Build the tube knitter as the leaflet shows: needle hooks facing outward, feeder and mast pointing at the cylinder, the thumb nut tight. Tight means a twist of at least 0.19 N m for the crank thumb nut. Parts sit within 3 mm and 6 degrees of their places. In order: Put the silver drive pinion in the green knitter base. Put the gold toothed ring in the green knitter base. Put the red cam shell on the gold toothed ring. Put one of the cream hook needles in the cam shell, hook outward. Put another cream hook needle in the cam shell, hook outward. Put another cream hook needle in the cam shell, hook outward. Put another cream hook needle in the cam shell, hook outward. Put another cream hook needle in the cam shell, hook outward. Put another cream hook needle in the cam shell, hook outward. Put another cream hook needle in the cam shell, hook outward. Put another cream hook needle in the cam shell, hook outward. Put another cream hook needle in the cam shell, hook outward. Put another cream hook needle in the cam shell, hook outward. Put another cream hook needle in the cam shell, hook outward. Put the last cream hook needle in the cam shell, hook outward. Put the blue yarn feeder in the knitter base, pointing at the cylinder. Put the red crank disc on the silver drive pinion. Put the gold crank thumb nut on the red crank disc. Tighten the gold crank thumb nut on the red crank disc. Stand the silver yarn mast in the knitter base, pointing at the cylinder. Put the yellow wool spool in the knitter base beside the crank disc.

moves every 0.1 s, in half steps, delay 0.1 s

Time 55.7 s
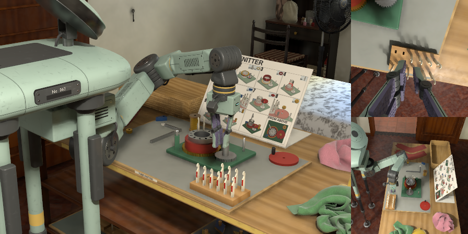C520 R538656608500600500582500443013e484621675

R501548492498522499500
R499516497
R500500500
hold
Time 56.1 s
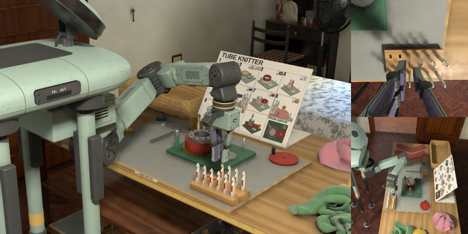C520 R538664606500600500573500432013e486627677

hold
hold
R500506500
R500516500
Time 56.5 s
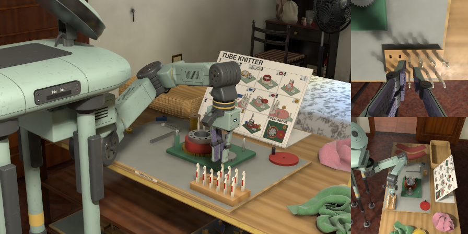C520 R538664607500600500574500432013e486627677

R500532500
R500544500
R500544500
R500534500
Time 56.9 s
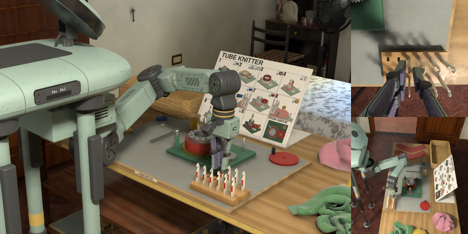C520 R538672606500600500574500432013e486630678

R500518500
hold
hold
R500498500500500500487
